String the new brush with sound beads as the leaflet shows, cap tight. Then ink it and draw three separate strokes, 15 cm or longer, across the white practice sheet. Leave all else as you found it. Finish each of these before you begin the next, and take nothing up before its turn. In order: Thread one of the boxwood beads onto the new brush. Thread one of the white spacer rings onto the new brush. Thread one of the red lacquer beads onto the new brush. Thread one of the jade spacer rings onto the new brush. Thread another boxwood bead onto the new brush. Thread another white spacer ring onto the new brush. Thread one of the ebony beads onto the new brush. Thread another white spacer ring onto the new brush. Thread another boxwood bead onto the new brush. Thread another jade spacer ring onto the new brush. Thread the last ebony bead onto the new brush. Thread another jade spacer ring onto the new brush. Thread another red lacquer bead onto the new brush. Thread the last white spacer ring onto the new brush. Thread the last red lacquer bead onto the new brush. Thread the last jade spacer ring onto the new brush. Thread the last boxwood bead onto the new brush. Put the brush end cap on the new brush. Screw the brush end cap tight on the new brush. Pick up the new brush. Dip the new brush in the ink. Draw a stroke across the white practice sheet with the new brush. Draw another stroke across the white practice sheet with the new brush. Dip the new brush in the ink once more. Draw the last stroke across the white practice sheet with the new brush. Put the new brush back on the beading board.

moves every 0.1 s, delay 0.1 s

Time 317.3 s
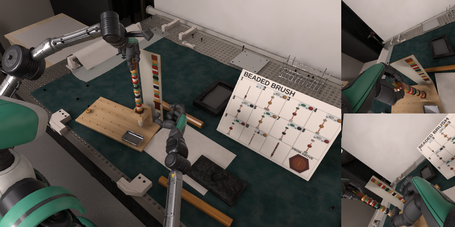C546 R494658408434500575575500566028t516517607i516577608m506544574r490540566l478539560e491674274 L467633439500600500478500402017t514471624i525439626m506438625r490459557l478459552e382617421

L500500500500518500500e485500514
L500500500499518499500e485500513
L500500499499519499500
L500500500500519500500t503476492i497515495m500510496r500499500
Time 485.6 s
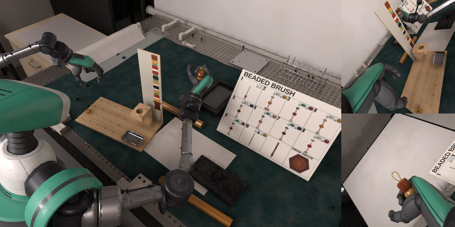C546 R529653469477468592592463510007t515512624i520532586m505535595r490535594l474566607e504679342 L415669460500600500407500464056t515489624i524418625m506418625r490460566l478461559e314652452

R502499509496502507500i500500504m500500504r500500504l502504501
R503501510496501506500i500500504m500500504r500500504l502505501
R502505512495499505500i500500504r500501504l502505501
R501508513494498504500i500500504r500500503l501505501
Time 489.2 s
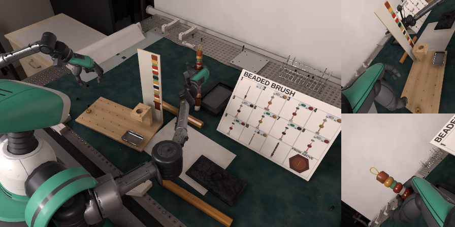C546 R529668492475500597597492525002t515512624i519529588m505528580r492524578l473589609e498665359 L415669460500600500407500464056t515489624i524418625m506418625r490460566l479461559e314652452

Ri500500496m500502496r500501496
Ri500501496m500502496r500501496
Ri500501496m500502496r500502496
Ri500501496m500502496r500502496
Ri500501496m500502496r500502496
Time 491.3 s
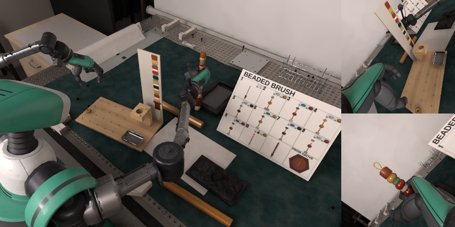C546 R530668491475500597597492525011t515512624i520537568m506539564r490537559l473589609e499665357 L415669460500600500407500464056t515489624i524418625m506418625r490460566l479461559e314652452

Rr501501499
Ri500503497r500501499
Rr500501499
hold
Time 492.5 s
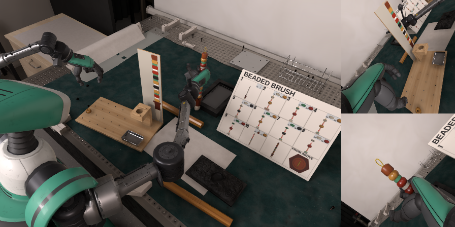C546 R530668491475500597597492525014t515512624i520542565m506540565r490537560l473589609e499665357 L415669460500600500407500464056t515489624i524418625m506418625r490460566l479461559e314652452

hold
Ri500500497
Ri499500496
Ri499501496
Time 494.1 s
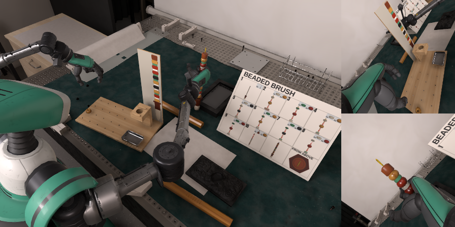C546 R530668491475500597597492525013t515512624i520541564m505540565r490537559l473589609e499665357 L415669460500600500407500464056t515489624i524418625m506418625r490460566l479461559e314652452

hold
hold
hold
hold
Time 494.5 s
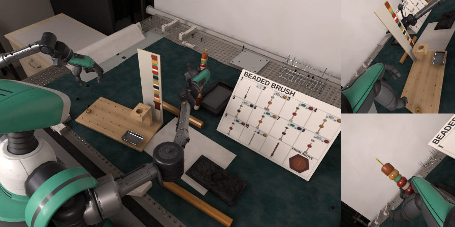C546 R530668491475500597597492525014t515512624i520542565m505540566r490537559l473589609e499665357 L415669460500600500407500464056t515489624i524418625m506418625r490460566l479461559e314652452

hold
hold
hold
hold
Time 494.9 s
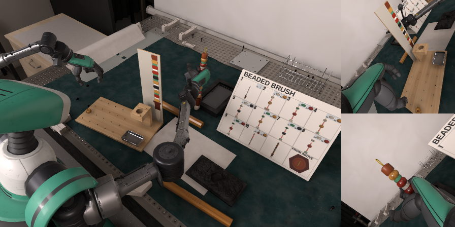C546 R530668491475500597597492525013t515512624i520541565m505540566r490537559l473589609e499665357 L415669460500600500407500464056t515489624i524418625m506418625r490460566l479461559e314652452

hold
hold
hold
hold
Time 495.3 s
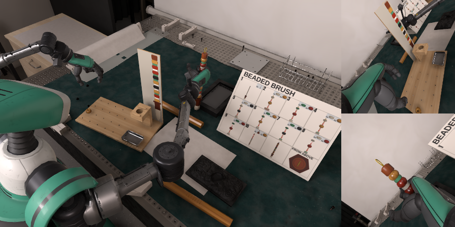C546 R530668491475500597597492525013t515512624i520541565m505540566r490537560l473589609e499665357 L415669460500600500407500464056t515489624i524418625m506418625r490460566l479461559e314652452

hold
hold
hold
hold
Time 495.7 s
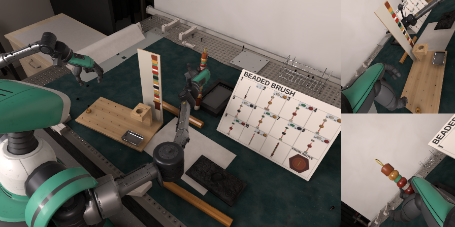C546 R530668491475500597597492525013t515512624i520542565m505540566r490537560l473589609e499665357 L415669460500600500407500464056t515489624i524418625m506418625r490460566l479461559e314652452

hold
hold
hold
hold
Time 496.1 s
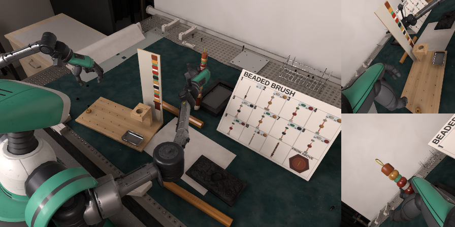C546 R530668491475500597597492525014t515512624i520542565m505540565r490537559l473589609e499665357 L415669460500600500407500464056t515489624i524418625m506418625r490460566l479461559e314652452

Ri500500498
hold
Ri500500497
Ri500501497
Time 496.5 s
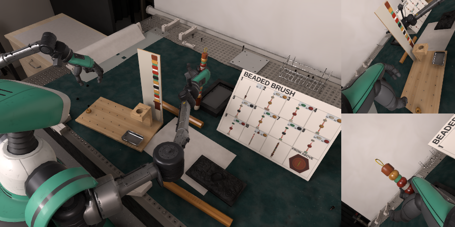C546 R530668491475500597597492525013t515512624i520541565m505540566r490537559l473589609e499665357 L415669460500600500407500464056t515489624i524418625m506418625r490460566l479461559e314652452

hold
hold
hold
Ri500501498
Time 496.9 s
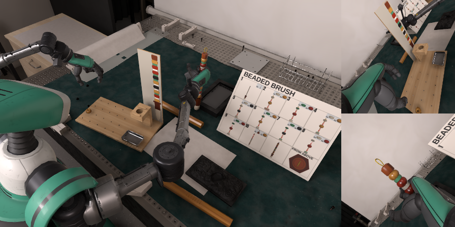C546 R530668491475500597597492525014t515512624i520542565m505540566r490537559l473589609e499665357 L415669460500600500407500464056t515489624i524418625m506418625r490460566l479461559e314652452

hold
hold
hold
hold
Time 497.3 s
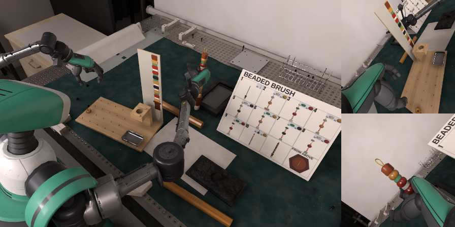C546 R530668491475499597597492525014t515512624i520542565m505540566r490537559l473589609e499665357 L415669460500600500407500464056t515489624i524418625m506418625r490460566l479461559e314652452

hold
Ri500500497
hold
hold
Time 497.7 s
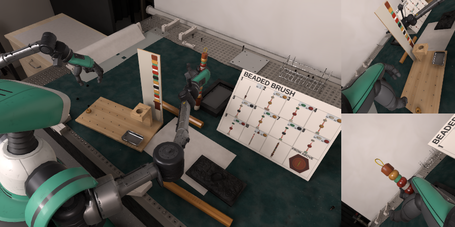C546 R530668491475499597597492525013t515512624i520541565m505540566r490537559l473589609e499665357 L415669460500600500407500464056t515489624i524418625m506418625r490460566l479461559e314652452

hold
Ri501502497
hold
hold
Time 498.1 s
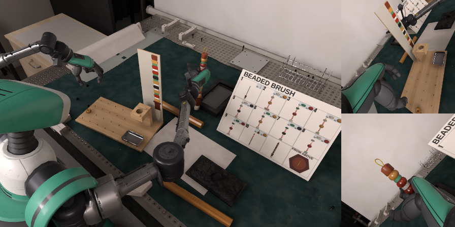C546 R530668491475500597597492525013t515512624i521541565m505540566r490537560l473589609e499665357 L415669460500600500407500464056t515489624i524418625m506418625r490460566l479461559e314652452

Rm500501498
Ri500502498
hold
Ri499501498
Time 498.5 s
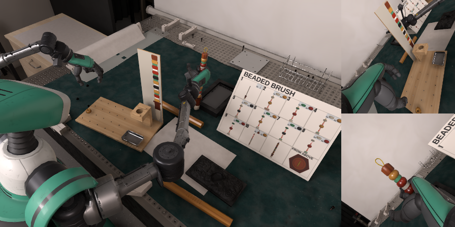C546 R530668491475500597597492525014t515512624i521542565m506540566r490537559l473589609e499665357 L415669460500600500407500464056t515489624i524418625m506418625r490460566l479461559e314652452

hold
hold
hold
Ri501501497
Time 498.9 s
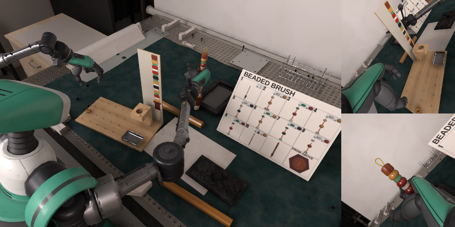C546 R530668491475500597597492525013t515512624i520541565m506540566r490537559l473589609e499665357 L415669460500600500407500464056t515489624i524418625m506418625r490460566l479461559e314652452

Ri501501497
hold
hold
hold
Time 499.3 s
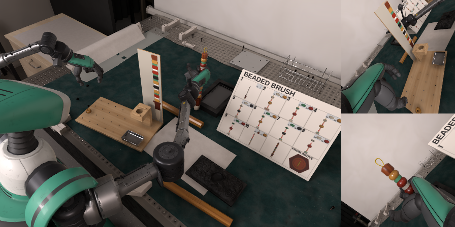C546 R530668491475500597597492525013t515512624i521541565m505540566r490537559l473589609e499665357 L415669460500600500407500464056t515489624i524418625m506418625r490460566l479461559e314652452

hold
hold
Ri500502497
hold
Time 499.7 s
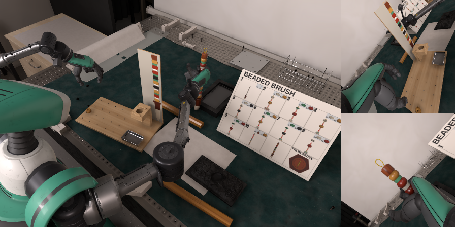C546 R530668491475500597597492525014t515512624i521542565m506540566r490537560l473589609e499665357 L415669460500600500407500464056t515489624i524418625m506418625r490460566l479461559e314652452

hold
hold
hold
hold
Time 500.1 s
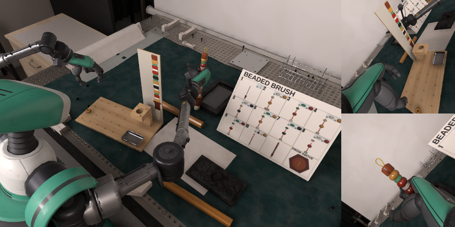C546 R530668491475500597597492525014t515512624i521542565m506540566r490537560l473589609e499665357 L415669460500600500407500464056t515489624i524418625m506418625r490460566l479461559e314652452

hold
Ri500501497
hold
Ri500500497
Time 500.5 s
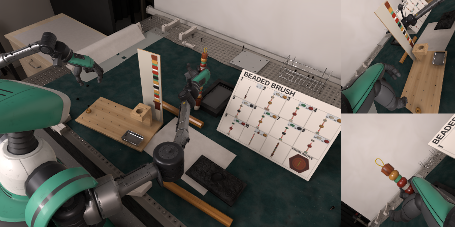C546 R530668491475500597597492525014t515512624i521542565m506540566r490537560l473589609e499665357 L415669460500600500407500464056t515489624i524418625m506418625r490460566l479461559e314652452

hold
hold
Ri500501498
hold
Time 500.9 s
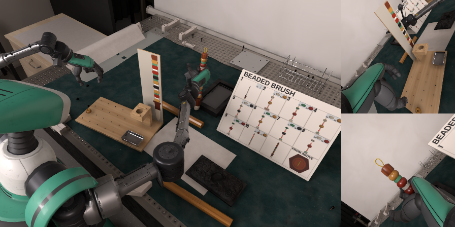C546 R530668491475500597597492525013t515512624i521541565m506540566r490537559l473589609e499665357 L415669460500600500407500464056t515489624i524418625m506418625r490460566l479461559e314652452

Ri500501497
hold
hold
Ri500501497
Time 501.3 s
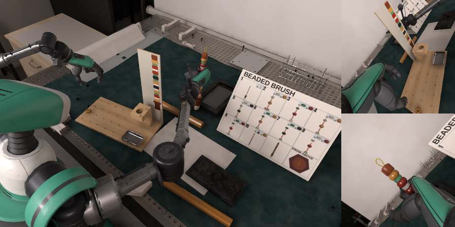C546 R530668491475500597597492525014t515512624i521541565m506540566r490537560l473589609e499665357 L415669460500600500407500464056t515489624i524418625m506418625r490460566l479461559e314652452

hold
hold
hold
hold
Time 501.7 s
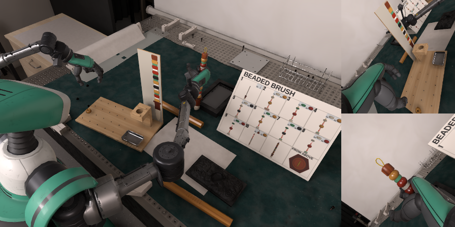C546 R530668491475500597597492525014t515512624i521542565m506540566r490537560l473589609e499665357 L415669460500600500407500464056t515489624i524418625m506418625r490460566l479461559e314652452

Ri500501498
hold
hold
Ri500500497
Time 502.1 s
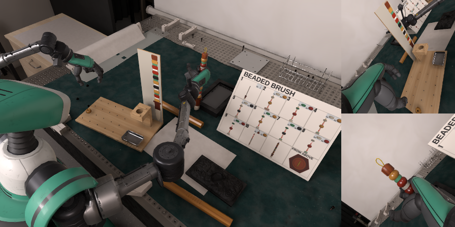C546 R530668491475500597597492525014t515512624i521542566m506540566r490537559l473589609e499665357 L415669460500600500407500464056t515489624i524418625m506418625r490460566l479461559e314652452

hold
hold
Rt500502500
Rt502519500i500501498
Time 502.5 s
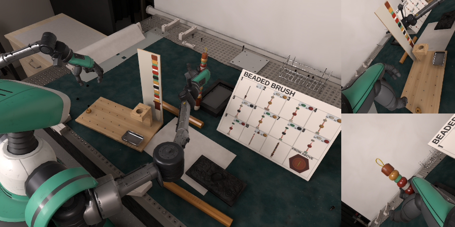C546 R530668491475500597597492525013t515512624i521541565m506540566r490537559l473589609e499665357 L415669460500600500407500464056t515489624i524418625m506418625r490460566l479461559e314652452

Rt503529498
Rt504530496
Rt505532488
Rt505531484
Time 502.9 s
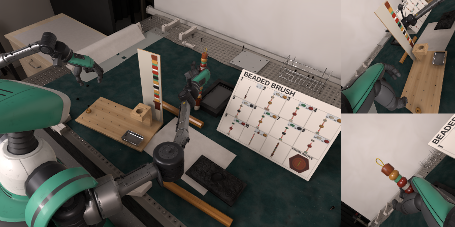C546 R530668491475500597597492525000t520553617i520541565m506540566r490537559l473589609e499665357 L415669460500600500407500464056t515489624i524418625m506418625r490460566l479461559e314652452

Rt505528481i500501497
Rt505524480
Rt504519482
Rt502517484
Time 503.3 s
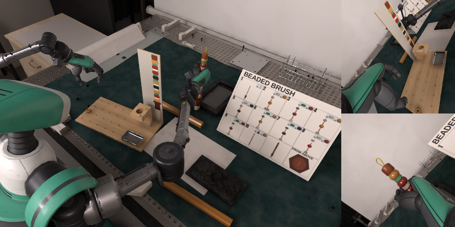C546 R530668491475500597597492525000t527564609i521542564m506539565r490537559l473589609e499665357 L415669460500600500407500464056t515489624i524418625m506418625r490460566l478461559e314652452

Ri500500499
Rt497514487
hold
Rt495511489
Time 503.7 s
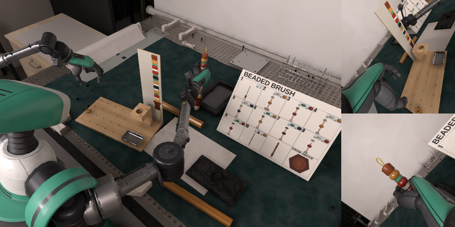C546 R530668491475500597597492525000t532572602i520542564m505540565r490537559l473589609e499665357 L415669460500600500407500464056t515489624i524418625m506418625r490460566l479461559e314652452

Rt494511489
Ri501499499
Rt493509490
Rt493508491
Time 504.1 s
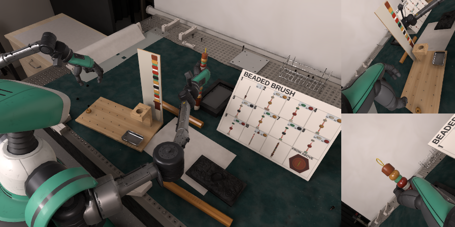C546 R530668491475500597597492525000t534577596i521542565m505540565r490537560l473589609e499665357 L415669460500600500407500464056t515489624i524418625m506418625r490460566l479461559e314652452

Rt493507491
hold
Ri500500498
hold
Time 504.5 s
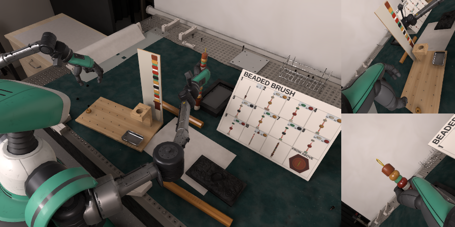C546 R530668491475500597597492525000t534579593i521543565m506540565r489537559l473589609e499665357 L415669460500600500407500464056t515489624i524418625m506418625r490460566l479461559e314652452

hold
hold
Ri500499497
Ri500499498
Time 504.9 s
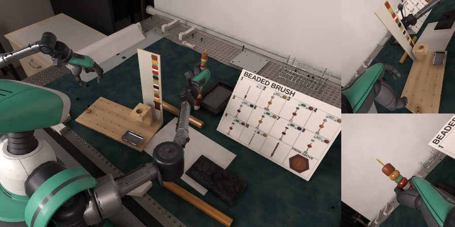C546 R530668491475500597597492525000t534579594i521542565m505540565r489537559l473589609e499665357 L415669460500600500407500464056t515489624i524418625m506418625r490460566l479461559e314652452

hold
hold
hold
Ri500500498
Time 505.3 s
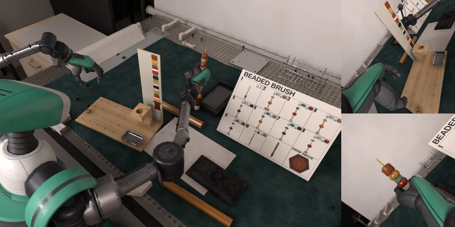C546 R530668491475500597597492525000t534579594i521542565m505540566r489537559l473589609e499665357 L415669460500600500407500464056t515489624i524418625m506418625r490460566l479461559e314652452

hold
hold
hold
Ri500499498
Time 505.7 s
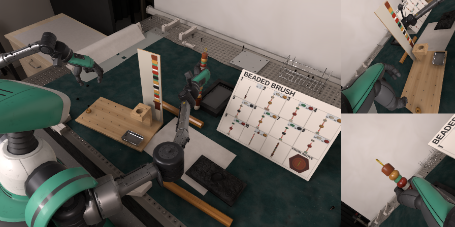C546 R530668491475500597597492525000t534579594i520543565m505540565r490537559l473589609e499665357 L415669460500600500407500464056t515489624i524418625m506418625r490460566l479461559e314652452

hold
hold
hold
hold
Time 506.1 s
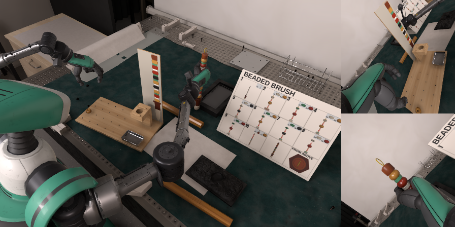C546 R530668491475500597597492525000t534578594i520543565m505540566r490537559l473589609e499665357 L415669460500600500407500464056t515489624i524418625m506418625r490460566l479461559e314652452

hold
hold
hold
hold
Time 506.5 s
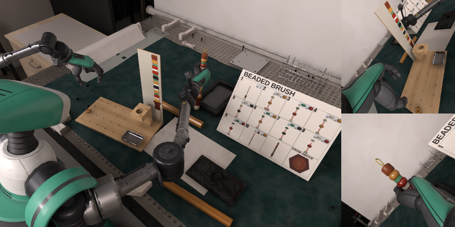C546 R530668491475500597597492525000t535579594i520542565m505540566r489537559l473589609e499665357 L415669460500600500407500464056t515489624i524418625m506418625r490460566l479461559e314652452

hold
hold
hold
Ri501500498
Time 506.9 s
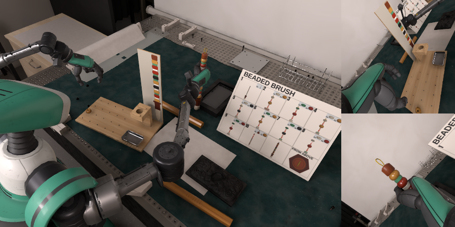C546 R530668491475500597597492525000t534579594i520542565m505540566r489537559l473589609e499665357 L415669460500600500407500464056t515489624i524418625m506418625r490460566l479461559e314652452

hold
hold
Ri500499498
hold
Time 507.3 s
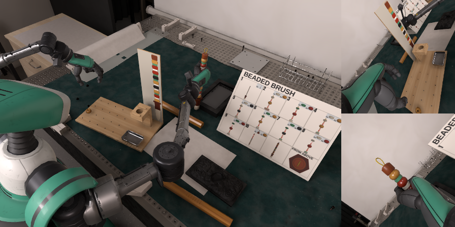C546 R530668491475500597597492525000t535579593i521543565m505540566r489537560l473589609e499665357 L415669460500600500407500464056t515489624i524418625m506418625r490460566l479461559e314652452

hold
hold
hold
hold
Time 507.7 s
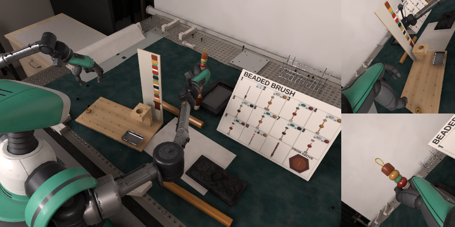C546 R530668491475500597597492525000t533579594i521542564m505540565r489537559l473589609e499665357 L415669460500600500407500464056t515489624i524418625m506418625r490460566l479461559e314652452

Ri500501499
Rm500500497
Rm500500498
Ri500499498
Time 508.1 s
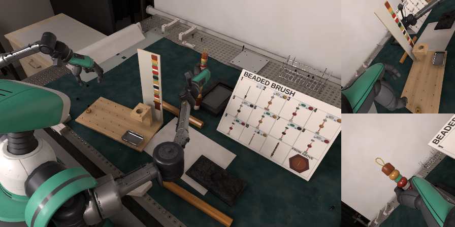C546 R530668491475500597597492525000t536578594i520543566m506540566r489537560l473589609e499665357 L415669460500600500407500464056t515489624i524418625m506418625r490460566l479461559e314652452

hold
hold
hold
hold
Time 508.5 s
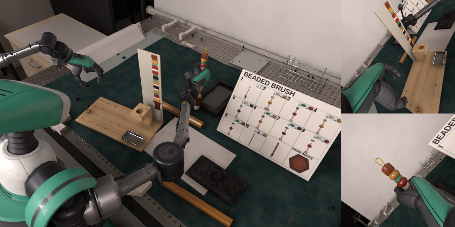C546 R530668491475500597597492525000t534579594i520543565m505540566r490537559l473589609e499665357 L415669460500600500407500464056t515489624i524418625m506418625r490460566l479461559e314652452

hold
hold
hold
hold
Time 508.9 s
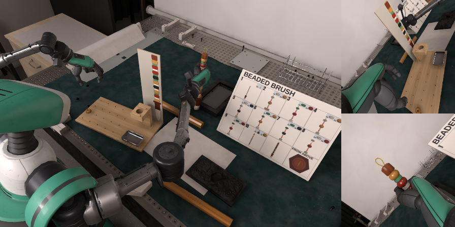C546 R530668491475500597597492525000t534579594i520543565m505540566r490537559l473589609e499665357 L415669460500600500407500464056t515489624i524418625m506418625r490460566l479461559e314652452

hold
hold
hold
hold
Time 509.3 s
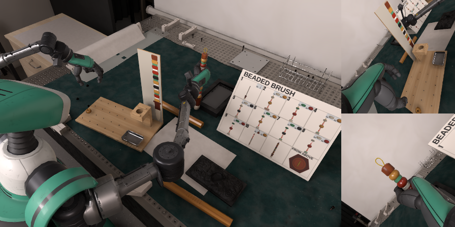C546 R530668491475500597597492525000t534578594i520543565m505540566r489537559l473589609e499665357 L415669460500600500407500464056t515489624i524418625m506418625r490460566l479461559e314652452

hold
hold
hold
hold
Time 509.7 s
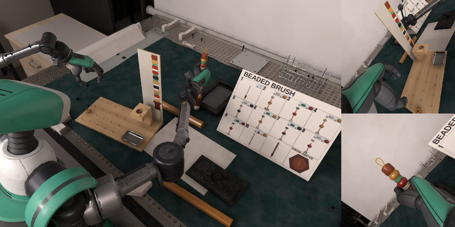C546 R530668491475500597597492525000t534579594i520543565m505540566r489537559l473589609e499665357 L415669460500600500407500464056t515489624i524418625m506418625r490460566l479461559e314652452

hold
hold
hold
hold
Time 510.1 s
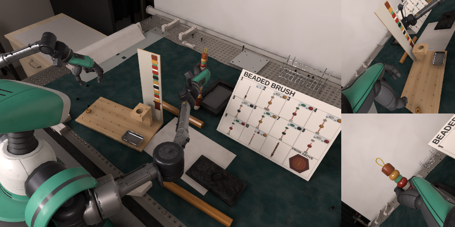C546 R530668491475500597597492525000t535579594i520543565m505540566r489537559l473589609e499665357 L415669460500600500407500464056t515489624i524418625m506418625r490460566l479461559e314652452

hold
hold
hold
hold
